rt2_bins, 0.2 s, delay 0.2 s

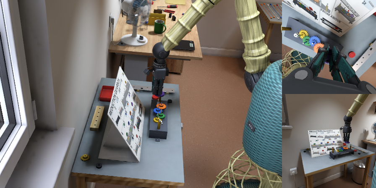R 567 -353 163, 0 0 -100, -6 -100 0, 13. Camera 1021 1069 1123, -21 -81 -55, -98 21 7

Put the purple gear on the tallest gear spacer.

0 127 128 122 128 128 128 236
